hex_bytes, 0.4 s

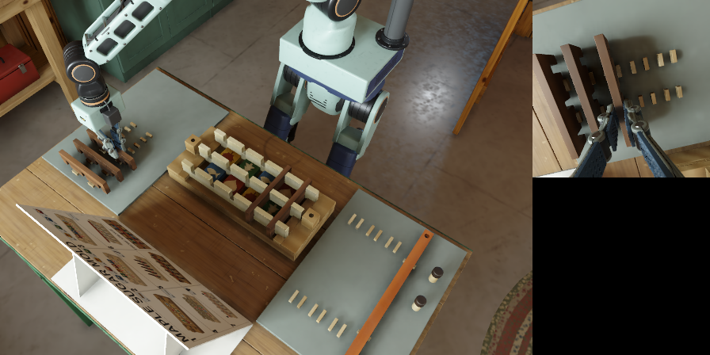R -372 944 741, 0 100 0, 60 0 80, 11. Base. Camera 999, 1 82 57, 100 -1 0

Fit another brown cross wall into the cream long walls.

7EB80575D8007FF7F2F4B800800800
